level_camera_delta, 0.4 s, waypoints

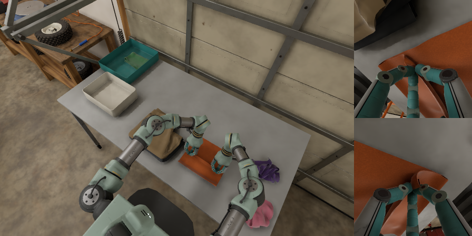R 223 1106 388, -21 93 -31, -55 -37 -75, 1, tips 0 -9 148, 4 5 148, -10 4 148. L 75 1109 496, -22 93 -30, 54 37 75, 0, tips 0 13 146, 4 -3 146, -5 -3 146. Base. Camera 1959, 0 83 56, 100 0 0

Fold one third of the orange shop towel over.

R495496492500500501499t500511495i487490491m514493492 L495493494500500500499t500492496i491506494m509505494 B500500500
